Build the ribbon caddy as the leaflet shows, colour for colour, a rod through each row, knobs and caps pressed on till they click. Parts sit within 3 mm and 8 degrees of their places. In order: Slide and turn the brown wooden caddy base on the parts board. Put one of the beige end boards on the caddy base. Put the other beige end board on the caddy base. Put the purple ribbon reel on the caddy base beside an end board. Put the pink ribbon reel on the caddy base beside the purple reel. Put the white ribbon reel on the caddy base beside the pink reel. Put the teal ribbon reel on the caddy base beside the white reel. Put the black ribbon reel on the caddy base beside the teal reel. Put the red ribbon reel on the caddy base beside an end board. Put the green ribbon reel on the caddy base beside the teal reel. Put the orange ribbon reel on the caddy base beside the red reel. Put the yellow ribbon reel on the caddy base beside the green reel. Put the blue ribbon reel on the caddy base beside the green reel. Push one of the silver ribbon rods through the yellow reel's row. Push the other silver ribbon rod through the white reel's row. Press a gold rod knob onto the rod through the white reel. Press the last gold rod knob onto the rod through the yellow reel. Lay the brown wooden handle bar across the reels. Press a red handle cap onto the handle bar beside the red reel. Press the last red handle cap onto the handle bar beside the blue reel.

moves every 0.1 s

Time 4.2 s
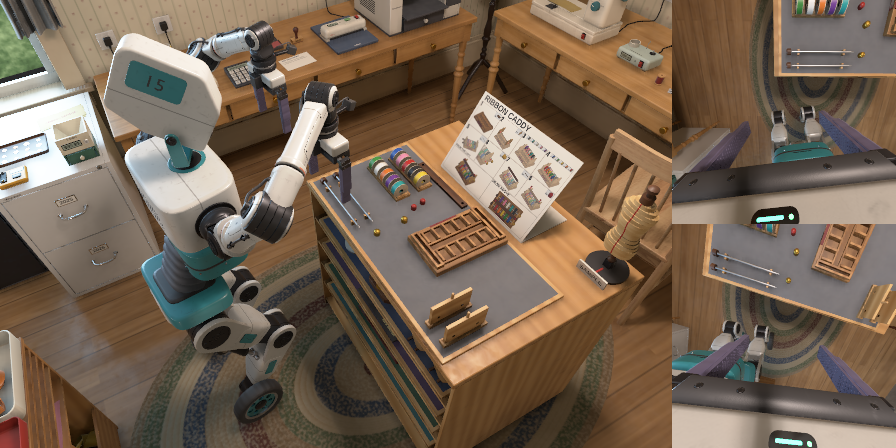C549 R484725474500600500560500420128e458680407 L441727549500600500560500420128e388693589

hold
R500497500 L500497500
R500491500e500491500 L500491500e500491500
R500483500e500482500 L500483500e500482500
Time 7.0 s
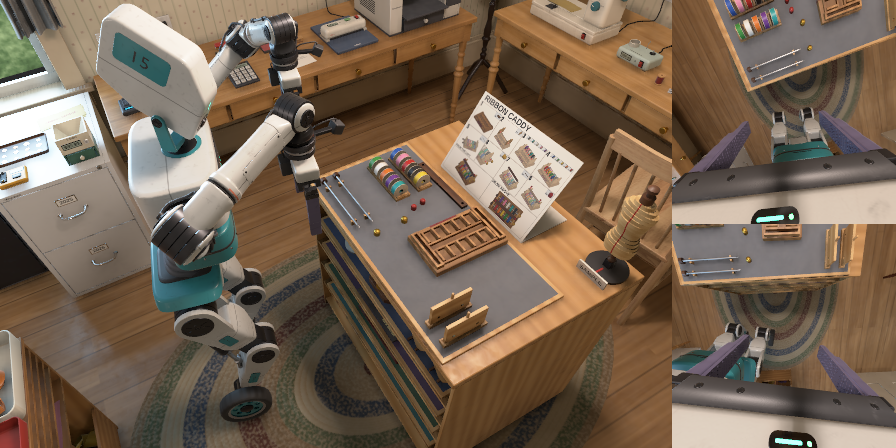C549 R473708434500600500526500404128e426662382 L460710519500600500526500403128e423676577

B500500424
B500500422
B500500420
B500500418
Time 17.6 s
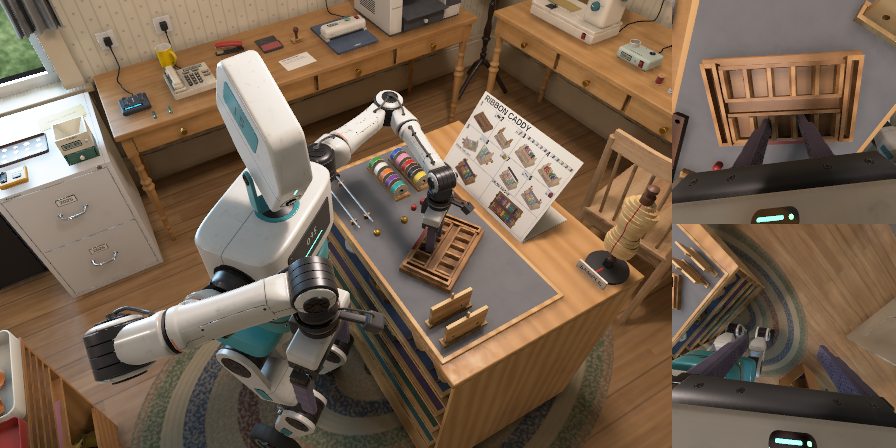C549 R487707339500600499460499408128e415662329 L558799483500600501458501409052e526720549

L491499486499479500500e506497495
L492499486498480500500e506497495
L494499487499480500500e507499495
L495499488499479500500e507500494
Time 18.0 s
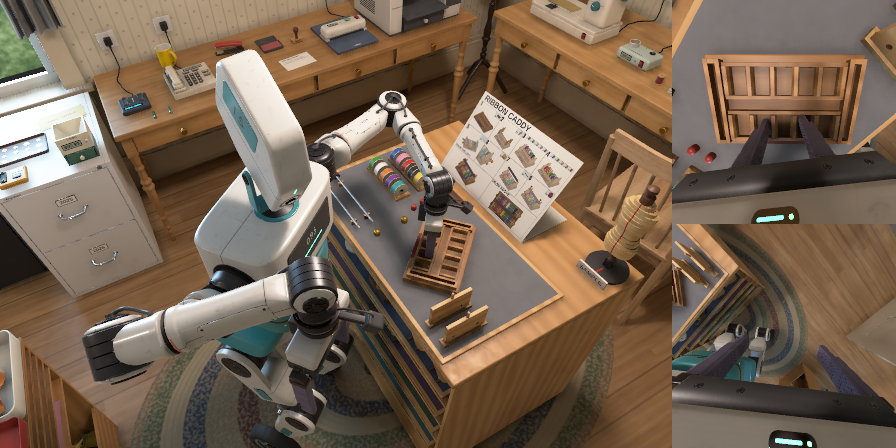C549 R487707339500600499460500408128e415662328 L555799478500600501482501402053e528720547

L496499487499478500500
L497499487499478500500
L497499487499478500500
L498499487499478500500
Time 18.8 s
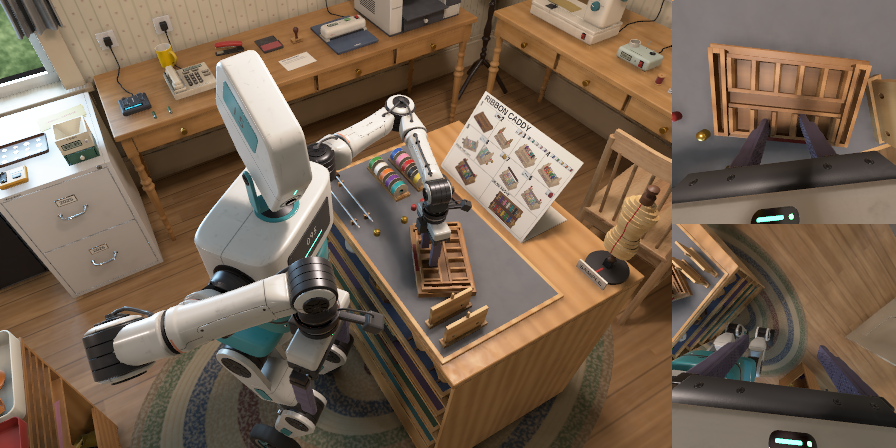C549 R487707339500600499460500408128e415662329 L553799471500600500527500404057e533720542

L500500495499489500514
L500500498499493500506
L500500499
hold
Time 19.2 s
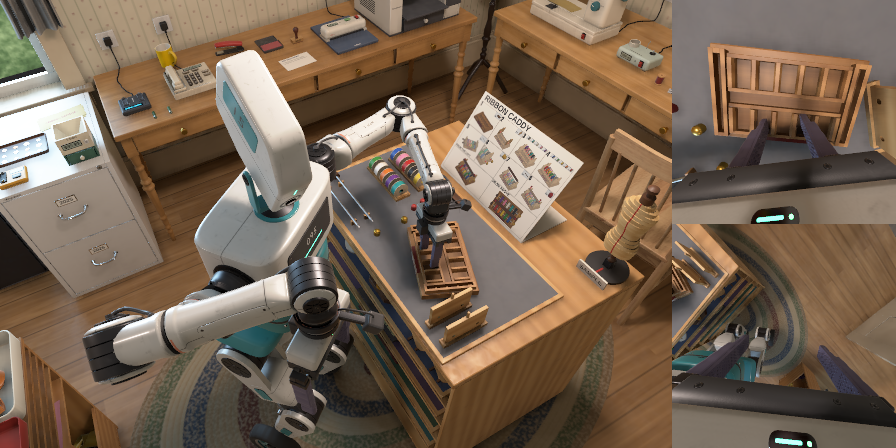C549 R487707339500600499460500408128e415662329 L553799470499600500532500405059e534720542

hold
L501500500500498499500
hold
hold
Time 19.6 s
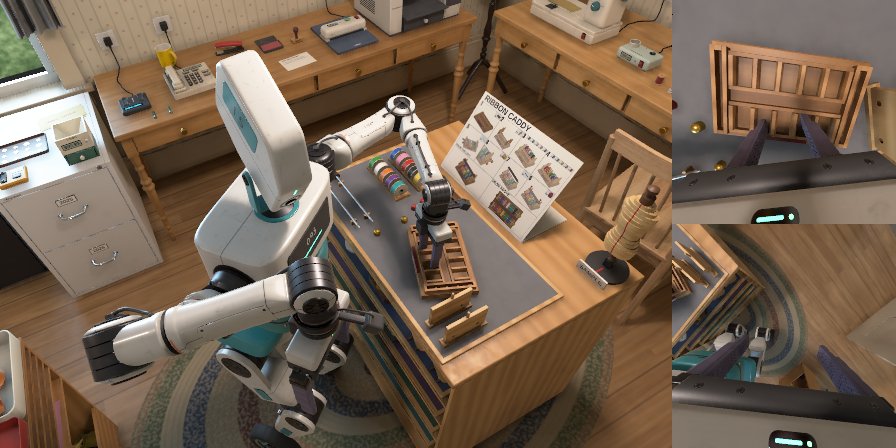C549 R487707339500600500460500408128e415662328 L553799470500600500535500406062e534720542

L502484498
L503467495500500500478
L505456486500499500500e508482489
L506455475500498500500
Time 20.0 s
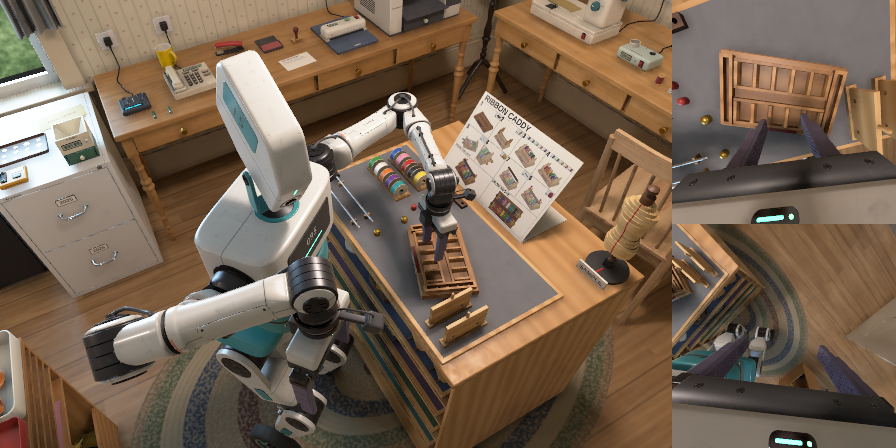C549 R487707339500600499460500408128e415662329 L555784466500600500536499407063e535716540

L509465461500497500500
L510478451500497500500
L512488446500497500500
L512493444500497500500
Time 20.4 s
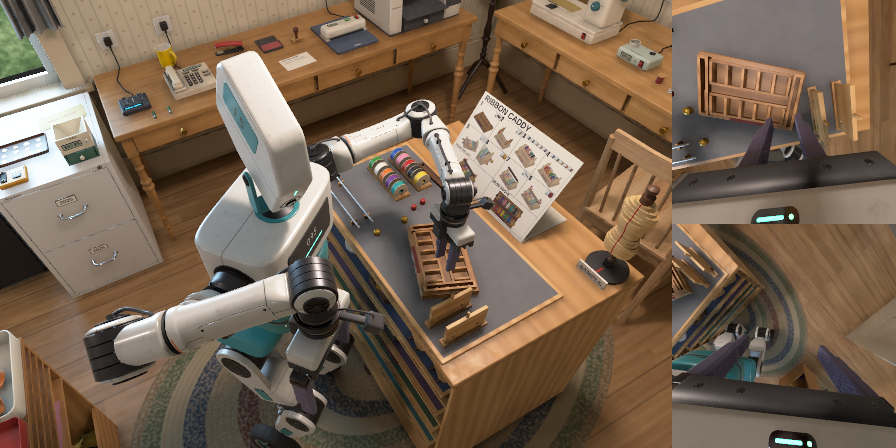C549 R487707339500600499460499408128e415662329 L560775444500600500540500409040e546710521

L512495443500496500500
L512494443499496499500e510492446
L513494443499496499500
L513496446499497499500
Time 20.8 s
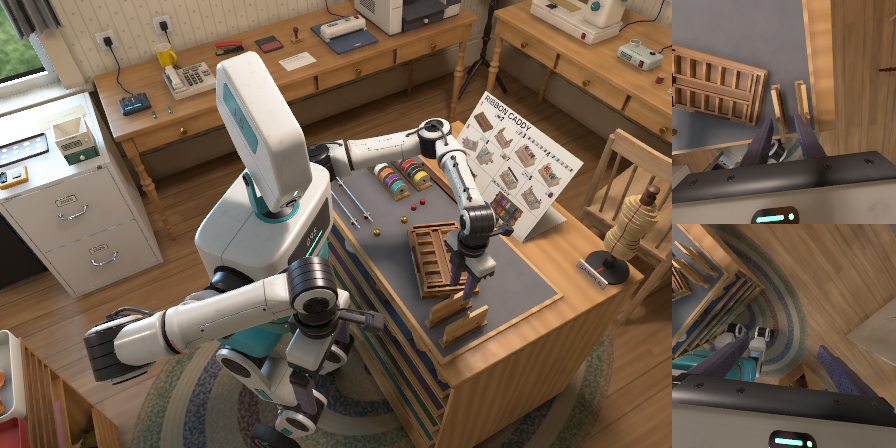C549 R487707339500600499460499408128e415662329 L566772419499600501546501411040e552707496

L510507459499498499500
L507516475499498499500
L504513489
L502505497
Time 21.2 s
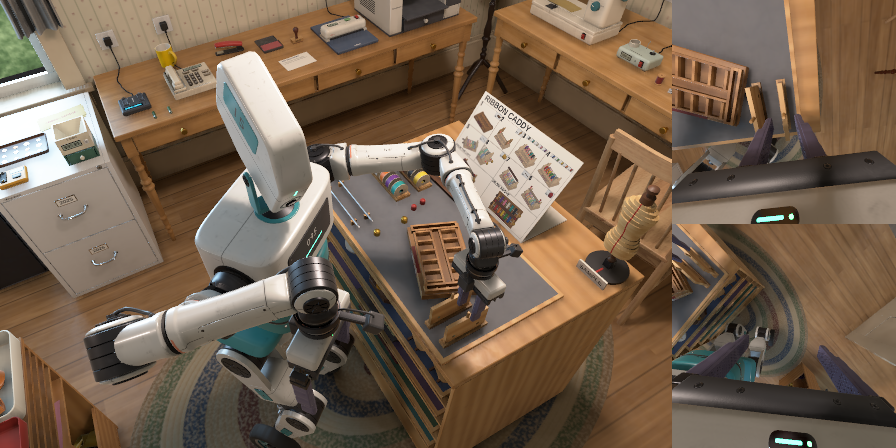C549 R487707339500600499460499408128e415662329 L569777410500600500548500412040e553709483

hold
hold
L501509500
L502519501
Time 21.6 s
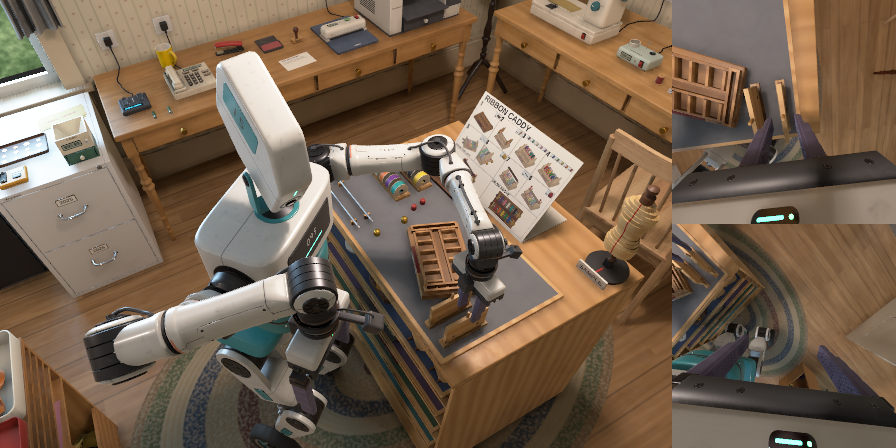C549 R487707339500600500460500408128e415662329 L569779410500600500548500412040e553710483

L502525501500501500500
L502526501
L501524501e501509499
L501521502500500500460e501507500
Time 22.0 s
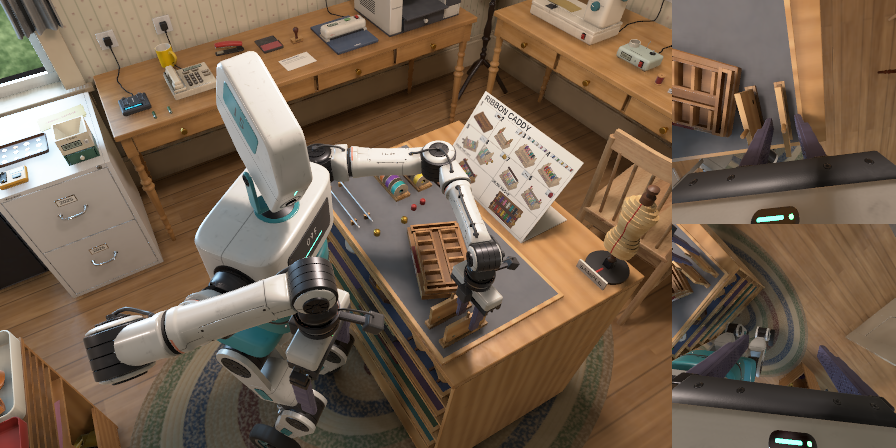C549 R487707339500600500460500408128e415662329 L570790410500600500547500412040e553715483

Re500499500 L501512501e500504501
L500504500
hold
L500499500
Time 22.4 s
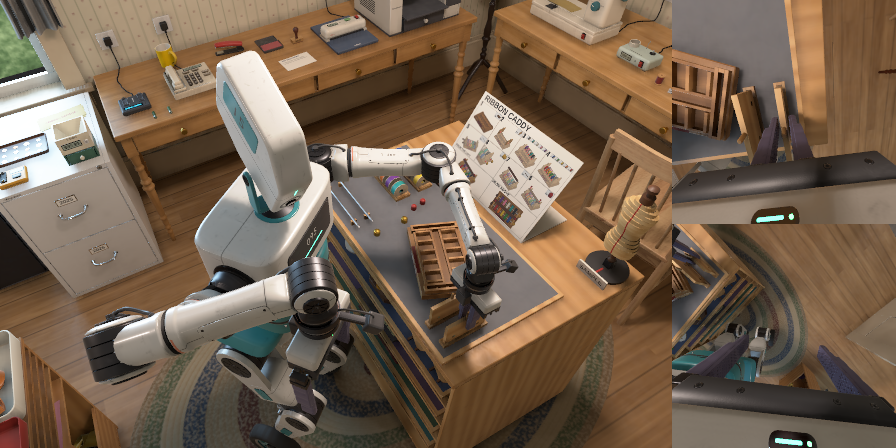C549 R487707339500600500460500408128e415662329 L570792410500600500547500412010e553716483

hold
hold
hold
L500497500
L500483500
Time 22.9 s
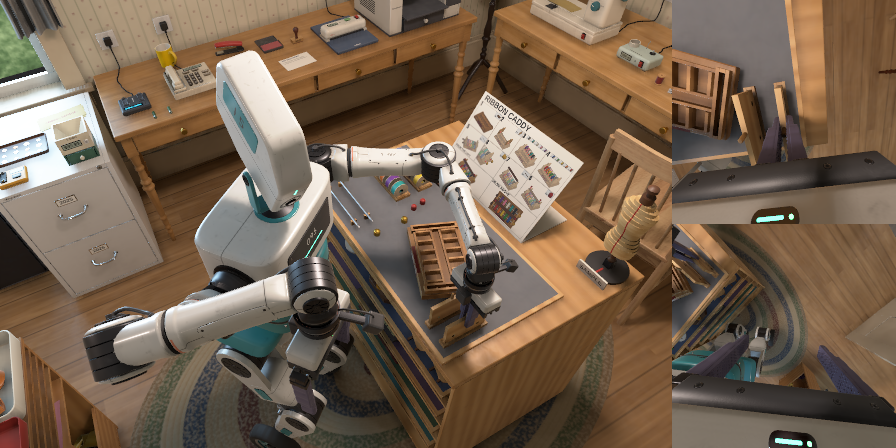C549 R487707339500600500460500408128e415662329 L570791411500600500547500412009e553716483

L499465499
L499451500
L500445503500501500500
L500447516500502500500e497474514
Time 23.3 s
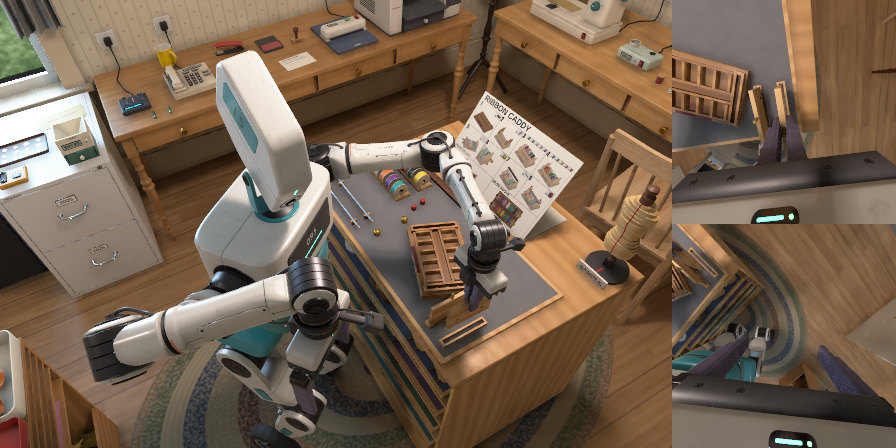C549 R487707339500600500460500408128e415662329 L569769412500600499546499411009e553708484

L498456532500504501500e497477530
L497475546500506502500
L497494555500507502500
L497506558500508503500
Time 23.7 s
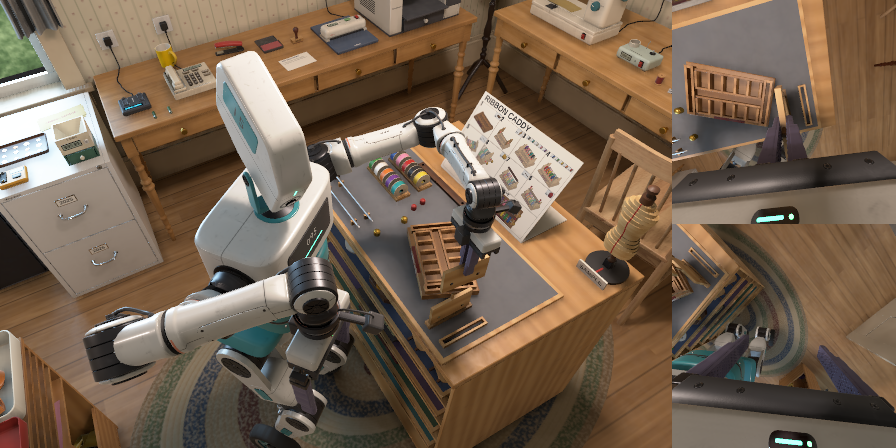C549 R487707339500600500460500408128e415662329 L568760429499600499539499408009e551703502

L496511558500508503500
L496515558501508503500
L496516558501508502500
L497515558500508502500e477512550
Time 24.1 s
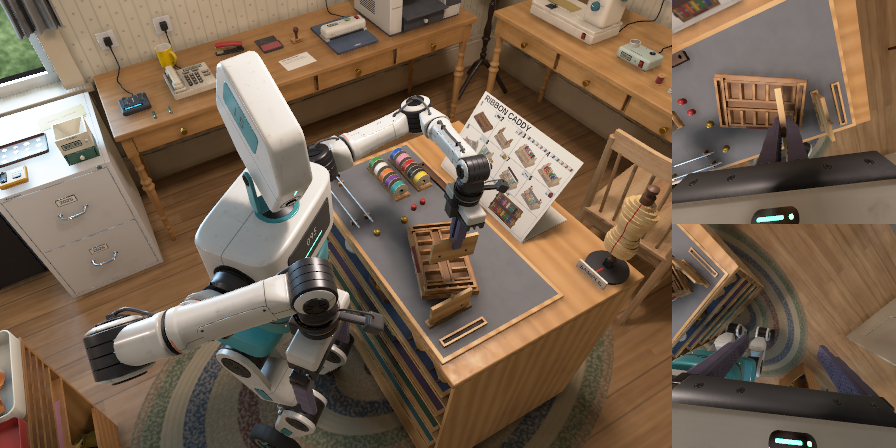C549 R487707339500600500460500408128e415662329 L565766455496600498528500404009e544709526

L498513558500508502500e474508545
L499512558501508503500
L498512558501508503500
L498511558500508502500
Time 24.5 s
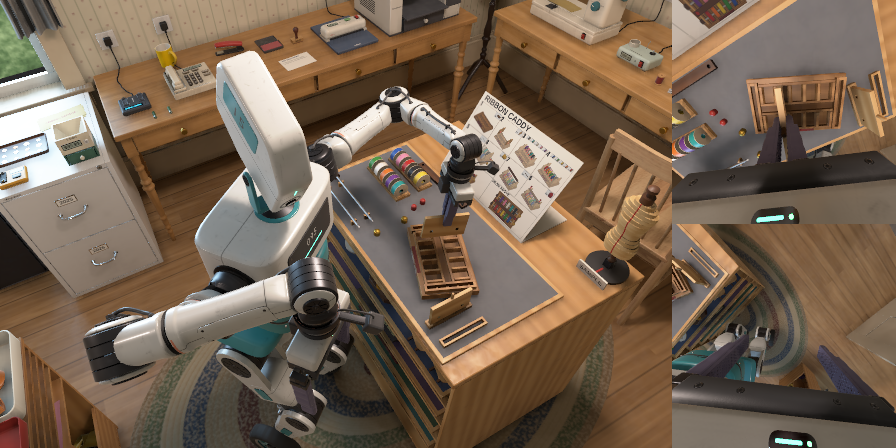C549 R487707339500600500460500408128e415662329 L564772483492600498514500401009e531714544

L498510555500507501500
L498514540500505501500
L500517522501503501500
L501514510
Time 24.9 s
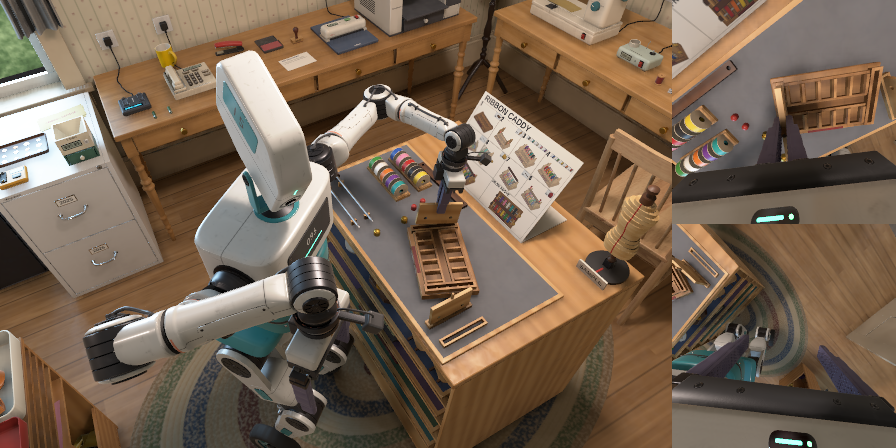C549 R487707339500600500460500408128e415662329 L563778498490599499507500400009e519718554

L500507504501501500500
hold
L500500500
L500500500
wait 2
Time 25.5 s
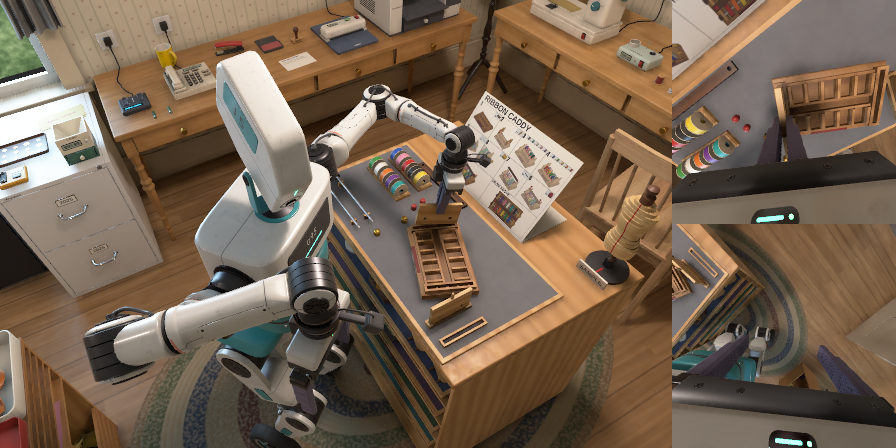C549 R487707339500600500460500408128e415662329 L563779499490600499507500400009e519718554

L497499500500499501500
L495499499
L496501499
L499504500
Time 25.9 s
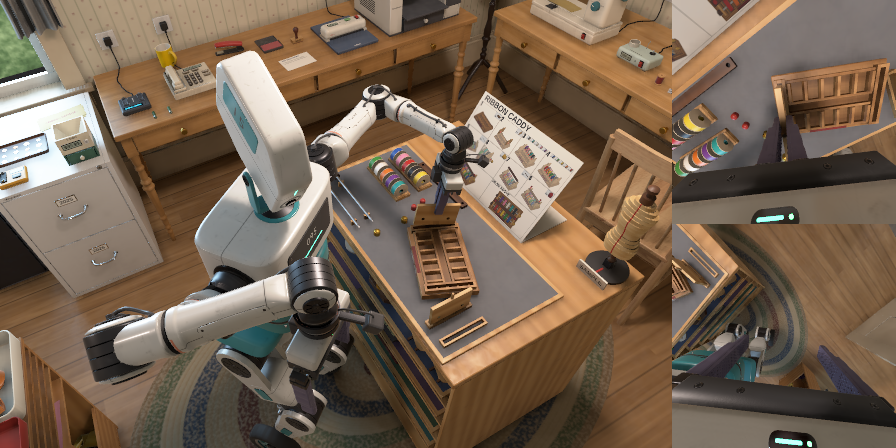C549 R487707339500600500460500408128e415662329 L561780499490599499508500400009e518718555

L500505500
L500505500
L500505500
L501505500
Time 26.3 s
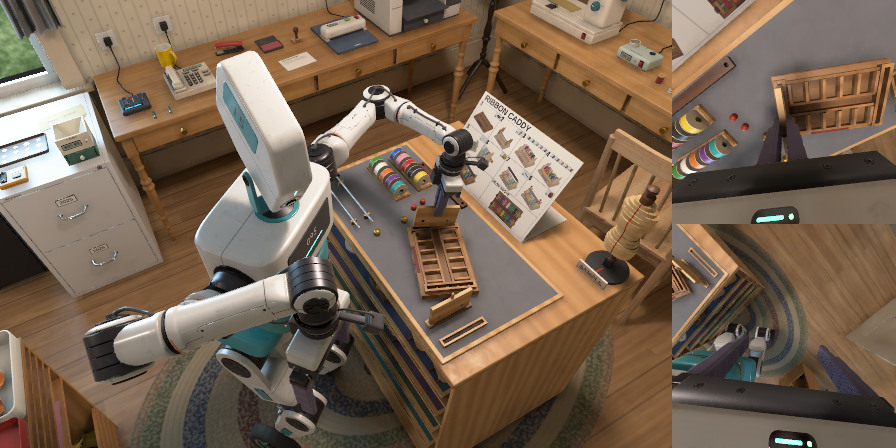C549 R487707339500600500460500408128e415662329 L561782499489599499508500400009e518719555

L502503500
L503502500
L502502500500500498500
L499502500500500495500
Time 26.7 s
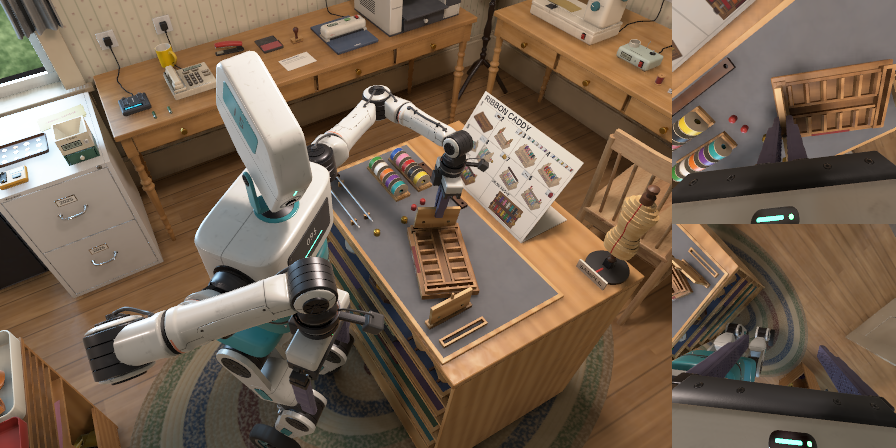C549 R487707339500600500460500408128e415662329 L561783499491600499508500400009e518719555

L498503500500500494500
L498503500500500494500
L498502500500500495500
L499502500
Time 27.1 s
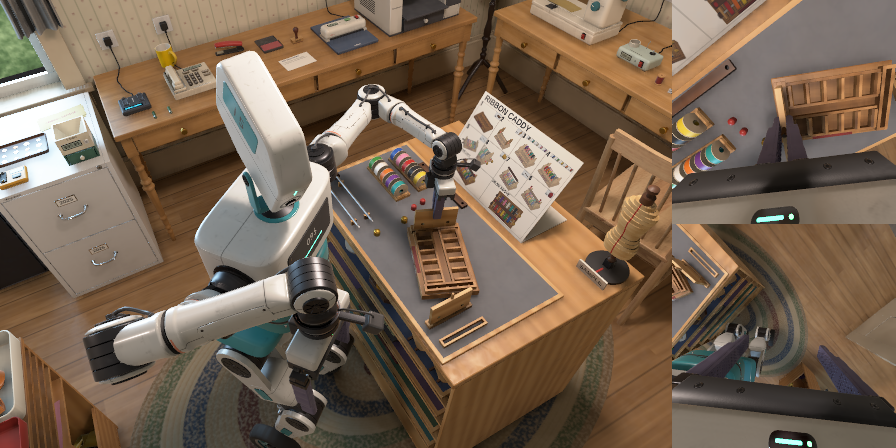C549 R487707339500600500460500408128e415662329 L561785499499600500508500400009e514719557

L499503500500500499500
L499504500500500500524
hold
hold
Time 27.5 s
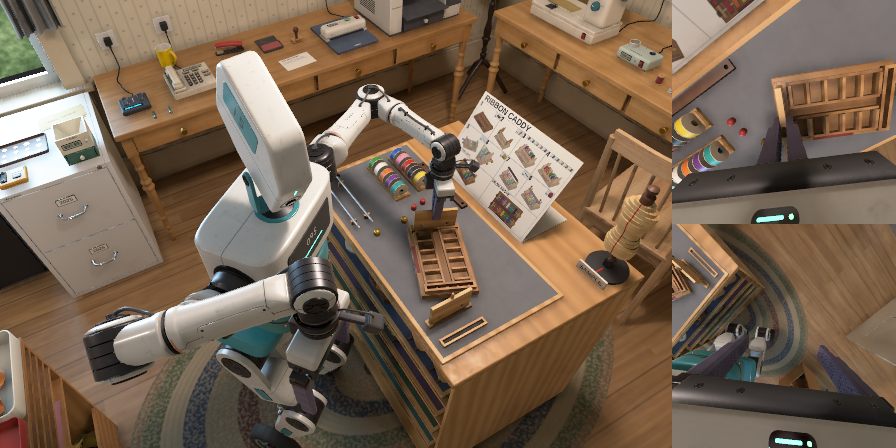C549 R487707339500600500460500408128e415662329 L560786499499600500508500400009e514719557

hold
hold
hold
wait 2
L500484500
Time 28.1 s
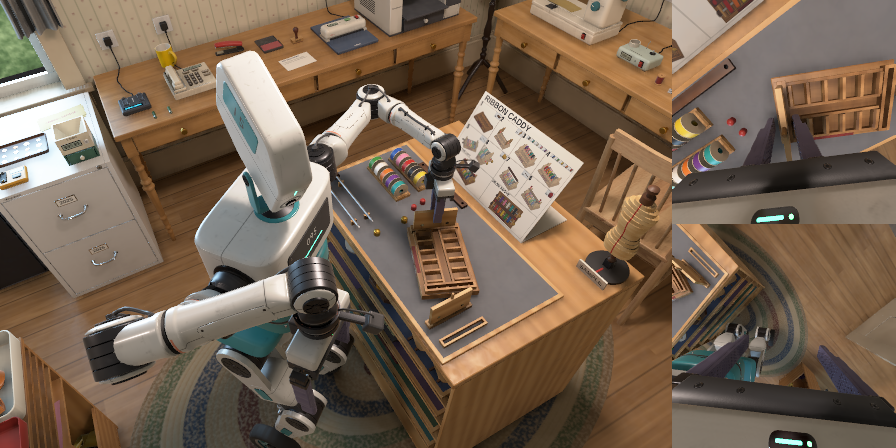C549 R487707339500600500460500408128e415662329 L560786499499600500508500400033e514719557

L501467499500499500507
L500455491500498500500
L500454481500497500500
L499468466500495500500e527487479
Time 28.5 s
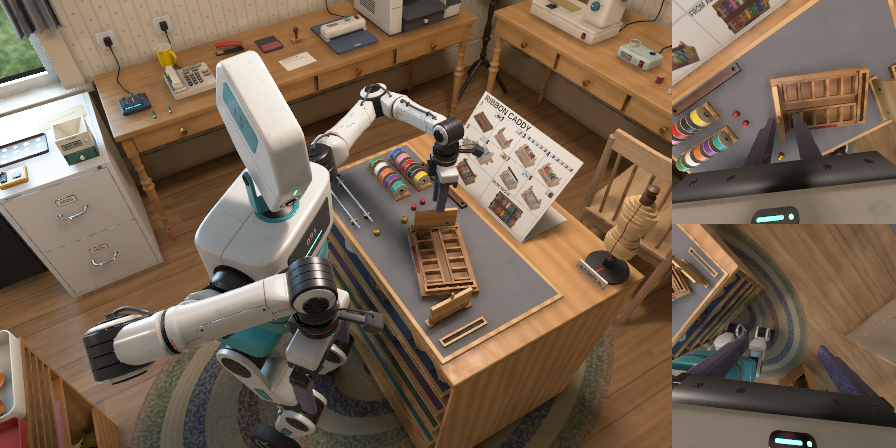C549 R487707339500600499460500408128e415662329 L561768495500600499510499401033e518717555

L497486452500492500500e533485472
L498500445501491500500
L499509443500491501500
L499512444499491501500
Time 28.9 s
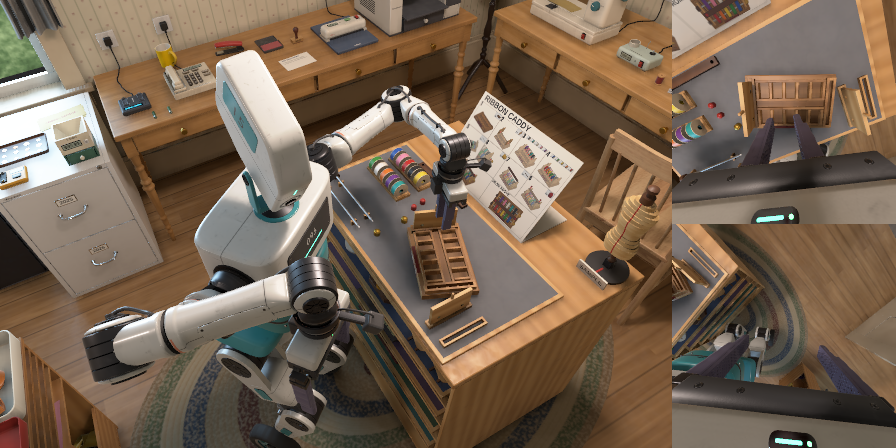C549 R487707339500600499460499408128e415662329 L561766472499600500523500403040e534712540

L498513444499491500500
L498513444499491499500e525494455
L499513444499491500500
L499511444499491500500
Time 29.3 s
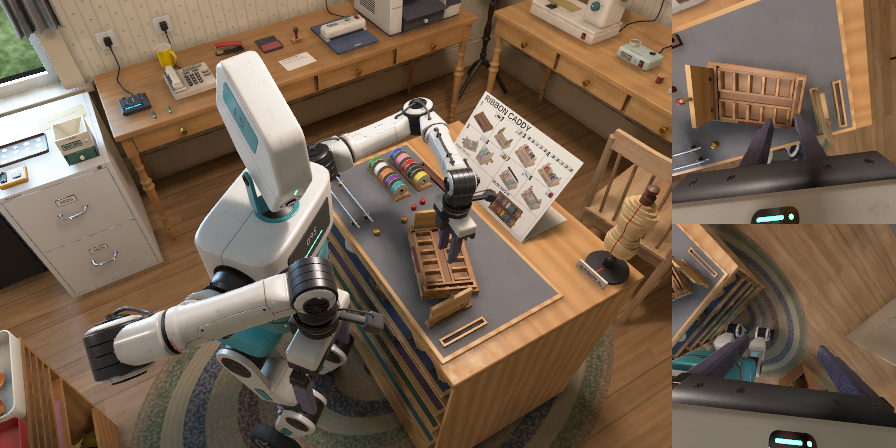C549 R487707339500600499460499408128e415662329 L561772447499600500536500407040e547710520

L498511445499491500500
L499509451499492499500
L499508461499494499500
L500505478
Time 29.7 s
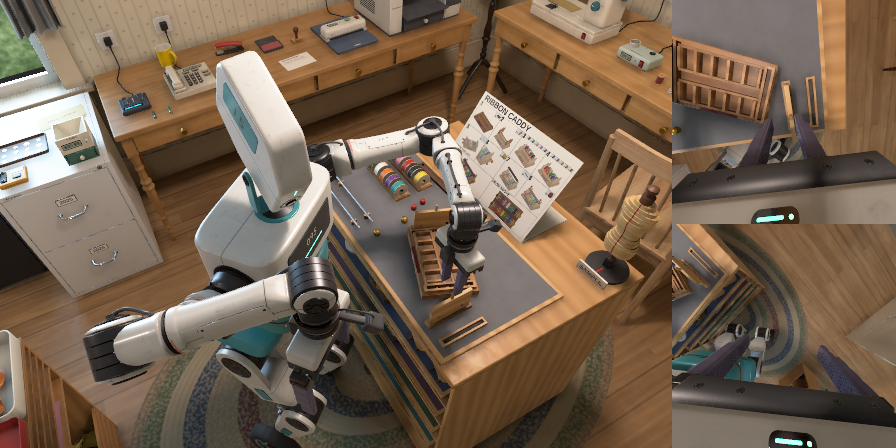C549 R487707339500600499460499408128e415662329 L560776426499600500547501412040e552711500

hold
hold
hold
L501510500500500500500
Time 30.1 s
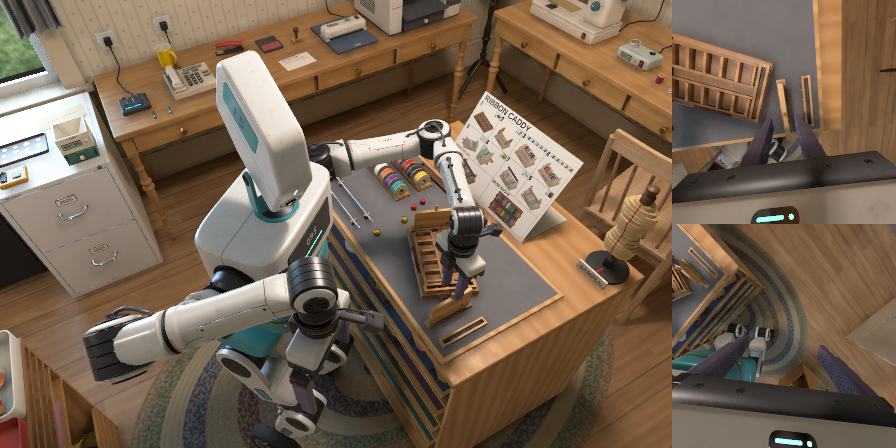C549 R487707339500600499460500408128e415662329 L561776425500600499547500412040e553711499

L501520499e501507498
L502525500e501508498
L502525500e501510499
L501525501e501511499
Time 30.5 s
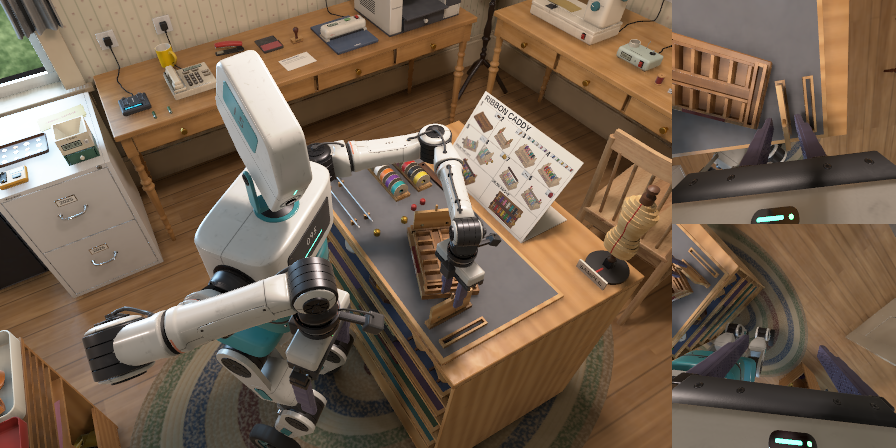C549 R487707339500600500460500408128e415662328 L561786425499600500547500412040e553715499

Re500502500 L500522501500500500460e500509500
L500513501
hold
hold
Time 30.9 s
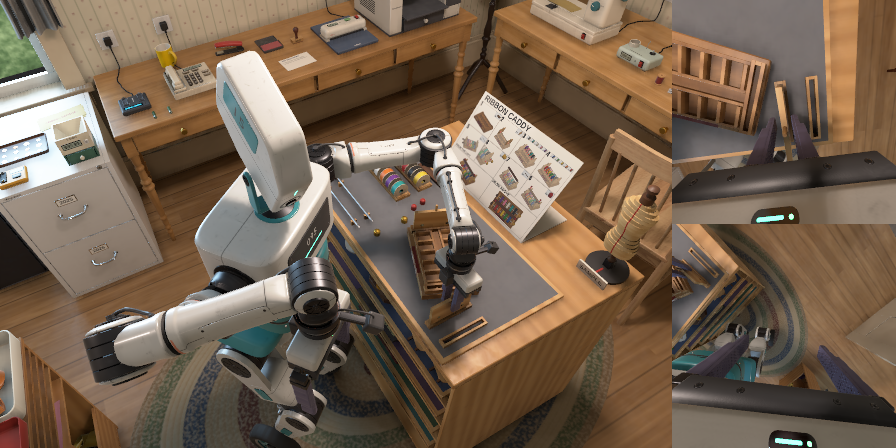C549 R487707339500600500460500408128e415662329 L561792425499600500547500412017e553717499

L500500500
hold
L500498500
L500487501500501500500
L501474503500502500500
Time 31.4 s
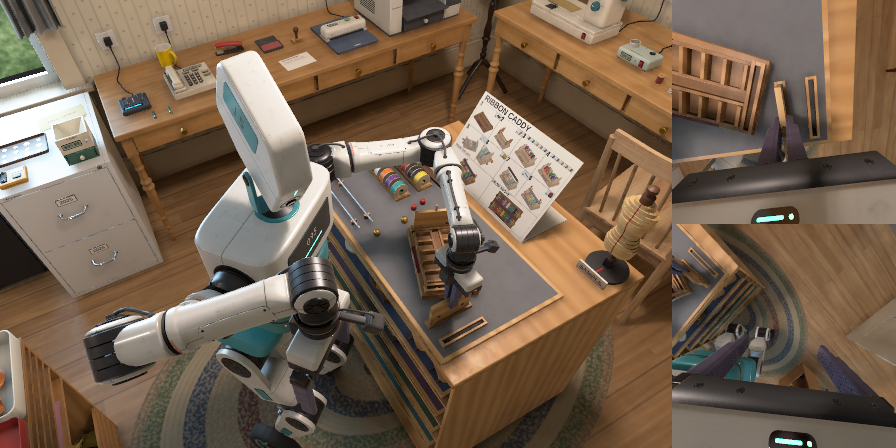C549 R487708339500600500460500408128e415662329 L562790425500600500547500412009e553716499

L503465511500507502500
L506464520499514503500
L509474532499522505500
L509487539499526506500
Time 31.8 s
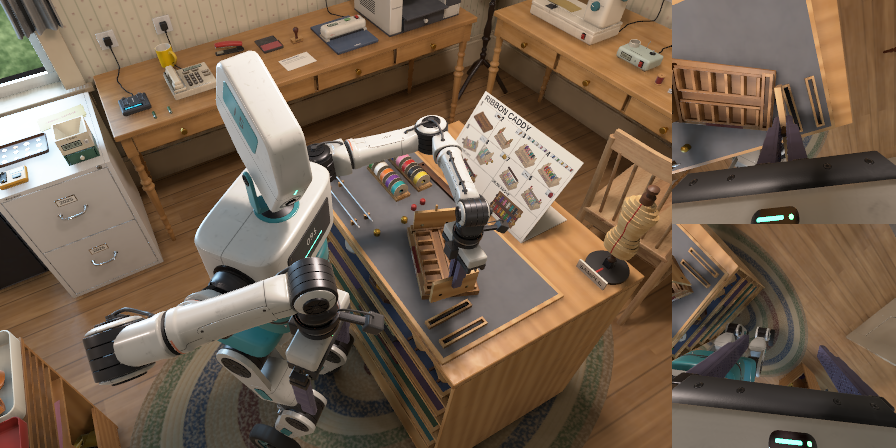C549 R487707339500600500460500408128e415662328 L563777431497600499533500405009e551712508

L507502530499519505500
L504512515500510503500
L502511506500505501500
L501506503500502500500
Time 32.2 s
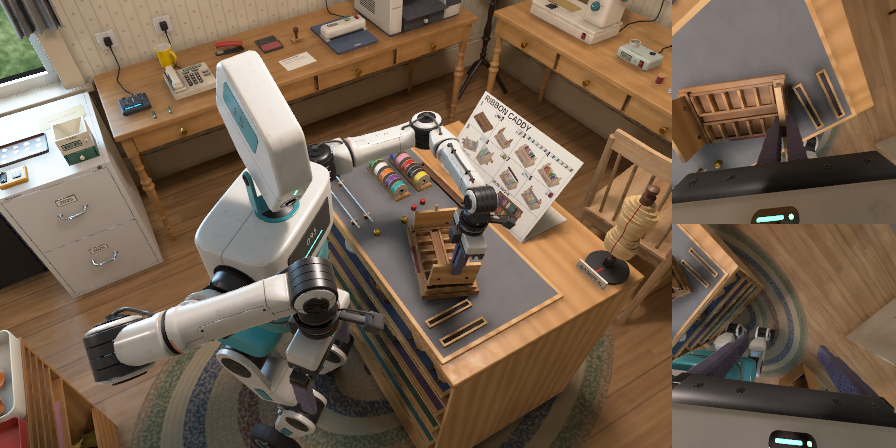C549 R487707339500600500460500408128e415662328 L565779442490599499508500400009e549715514

L500502502
hold
hold
hold
L500501500
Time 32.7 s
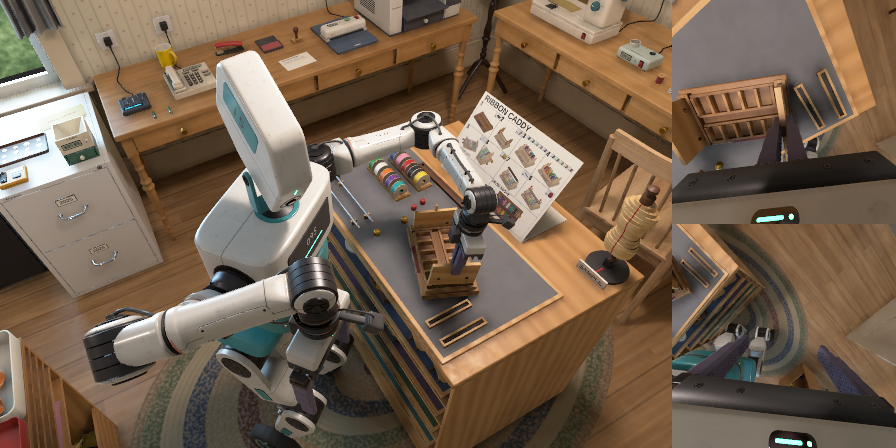C549 R487707339500600500460500408128e415662329 L565779443490599499508500400009e549715515

L500503500e500497499
L500505500500500501500
L500505500
L500506500
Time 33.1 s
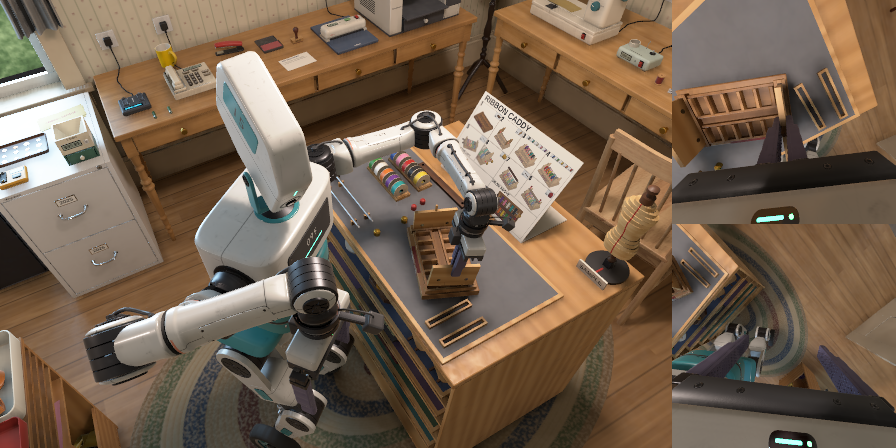C549 R487707339500600500460500408128e415662329 L565781443489599499508500400009e549715515

L500506500
L501505500
L503503500
L502502500500500499500
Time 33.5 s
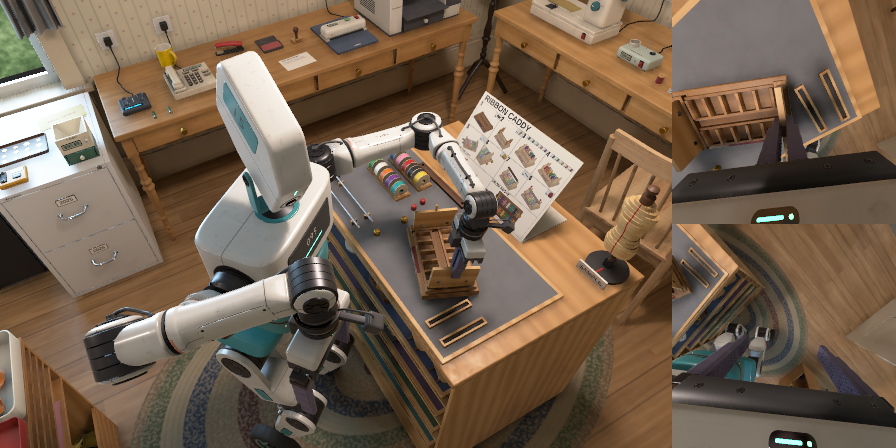C549 R487707339500600500460500408128e415662329 L566783443489599499508500400009e549716515

L500502500500500496500
L499503500500500494500
L499503500500500493500
L499503500500500494500
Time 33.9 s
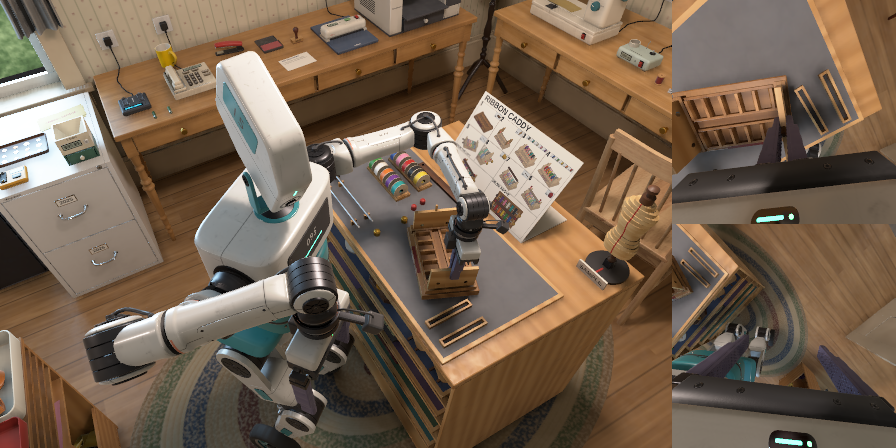C549 R487707339500600500460500408128e415662329 L565785443496600499508499400009e549716516

L499503500
L500503500501500498500
L500503500
L500503500500500500524
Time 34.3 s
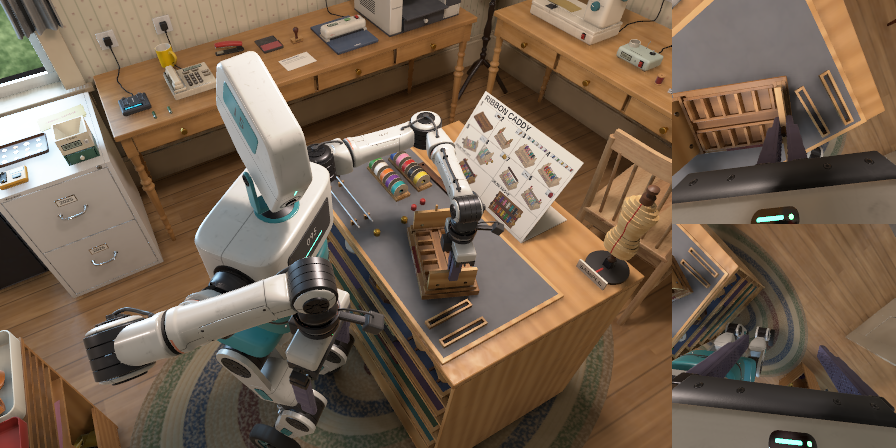C549 R487707339500600500460500408128e415662329 L565786443499600500508500400009e549716516

hold
L501502500500500500500
hold
hold
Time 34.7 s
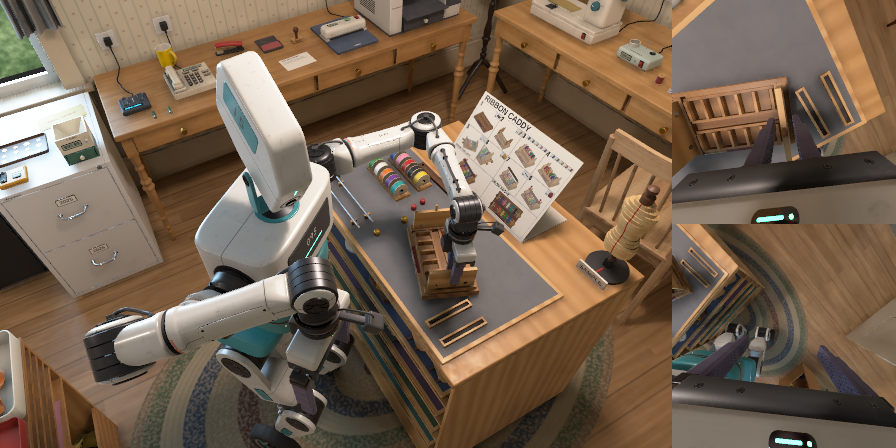C549 R487708339500600500460500408128e415662329 L565786443500600500508500400033e549716516

L499500500
hold
hold
L500482500
L500463500
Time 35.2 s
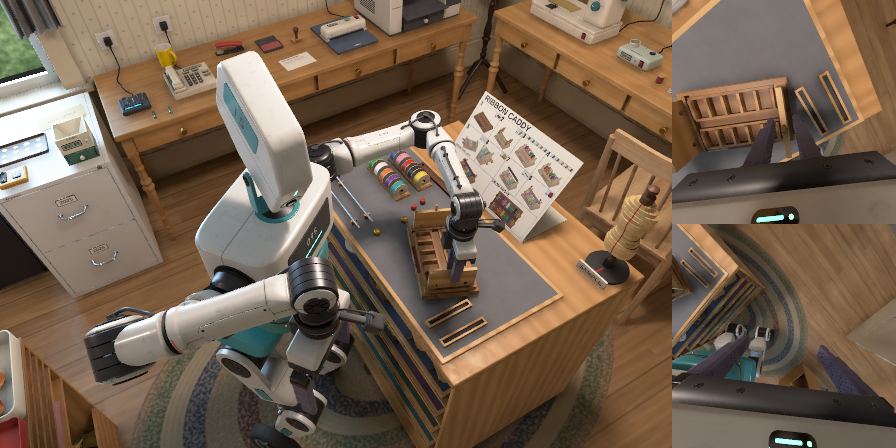C549 R487707339500600500460500408128e415662329 L565781443499600500508500400033e549715516

L500456500
L499462500e499483497
L500477500e499487498
hold
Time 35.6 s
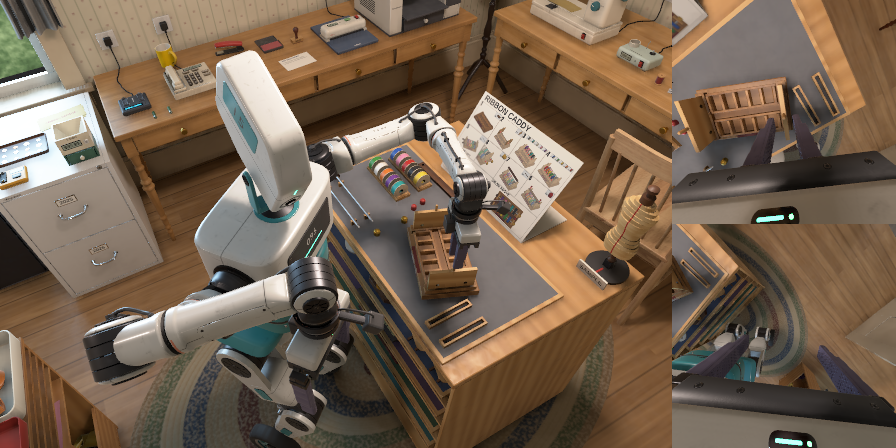C549 R487707339500600500460500408128e415662329 L565768443500600500508500400033e548708515

hold
hold
B500500501
B499500508
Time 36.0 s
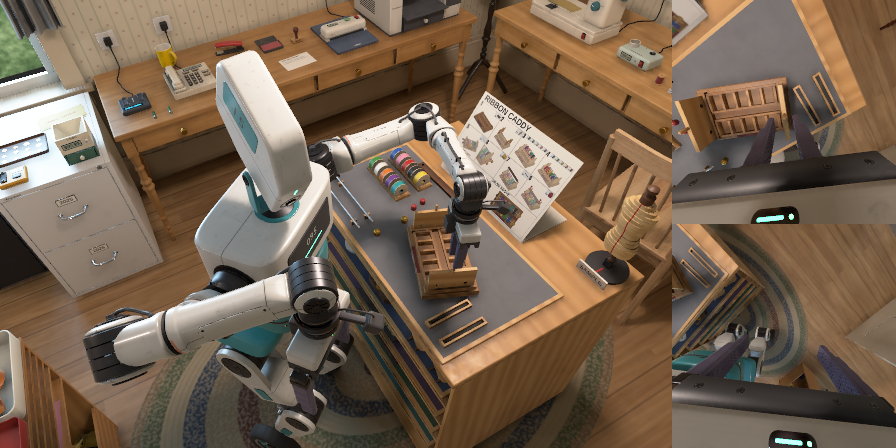C549 R487707339500600500461500408128e415662328 L565768443499600500508500400033e548708515

B499500520
L500500501 B498500535
R501500501 B497500548
R501500501 L500500501 B496500558
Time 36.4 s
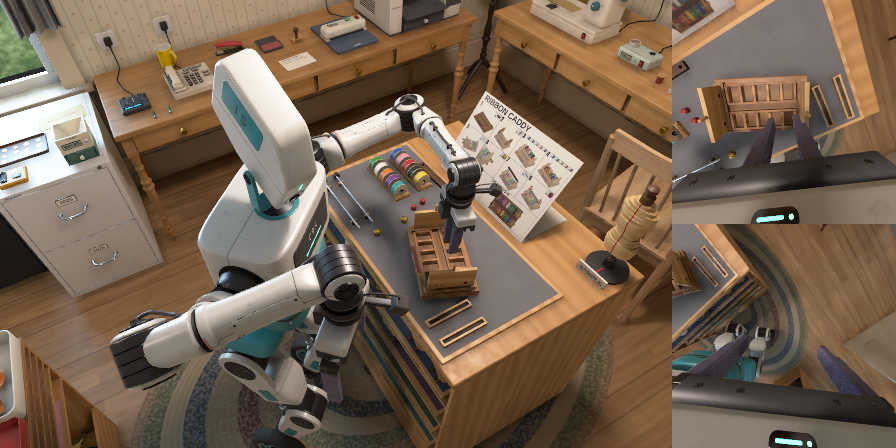C549 R496708344500600500469500405128e425662327 L563768456499600500517500402033e540708526

L499500501 B496500565
B496500570
L500500501 B496499572
B496499571
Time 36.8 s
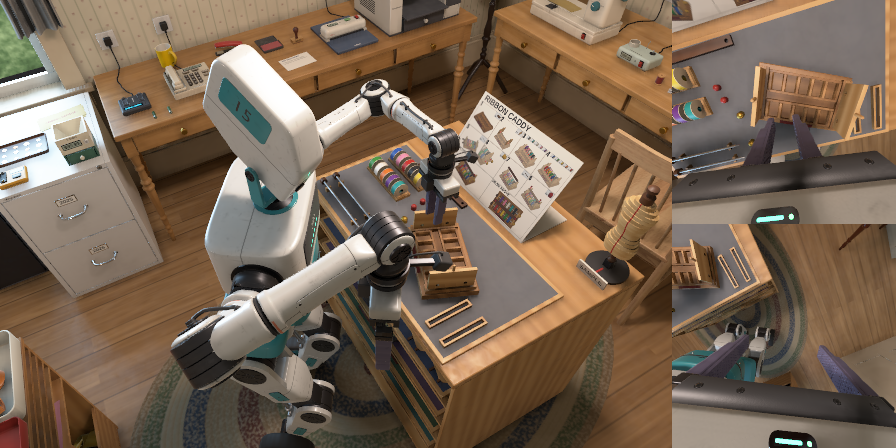C549 R513707359500600499490499400128e448662327 L555768482499600500538500407033e517708546

R500500500 B496500566
B497500558
B497500547
R500500499 L501500499 B498500534
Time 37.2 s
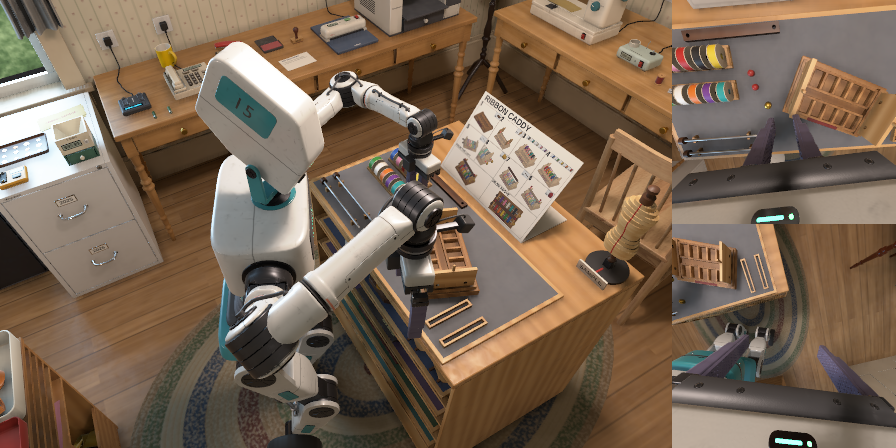C549 R526707375500600499509499400128e466662331 L543768503500600499555500416033e495708558

L500500498 B499500520
R500500499
L501500499
R499500499
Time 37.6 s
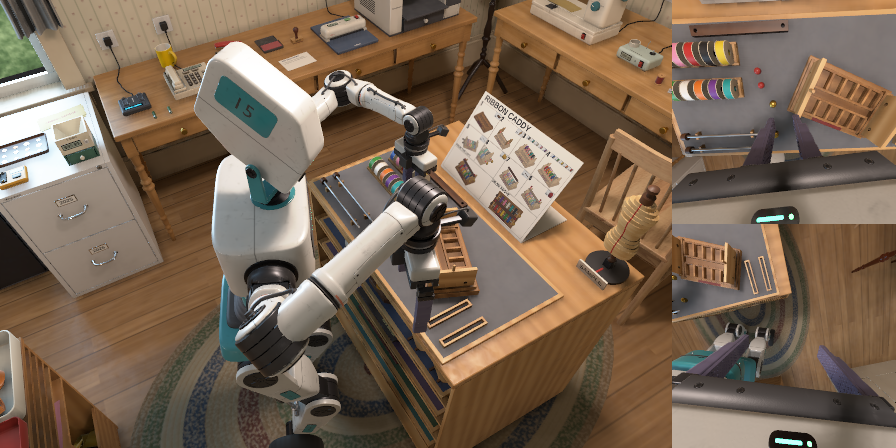C549 R527707376500600500512500401128e470662331 L542768505499600500557500418033e491708560

hold
hold
hold
L498507515500487500540
L496514530500474500540
